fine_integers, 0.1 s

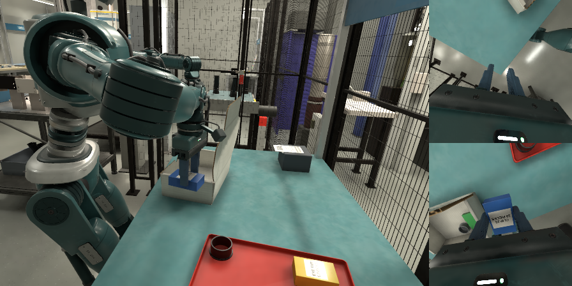R 292 -237 128, -1 0 -100, -59 -81 0, 52. L 387 235 182, 1 0 -100, -100 1 -1, 30. Base. Camera 175 -839 442, 27 90 -34, 96 -27 5
29211,-23712,12807,29830,-9769,-75,5160,38726,23467,18209,-22093,22209,-36,2965,0,0,0

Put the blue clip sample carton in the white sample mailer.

30930,-18985,12908,29987,-9398,-112,3988,38735,23472,18200,-22097,22212,-42,2965,3,7,2
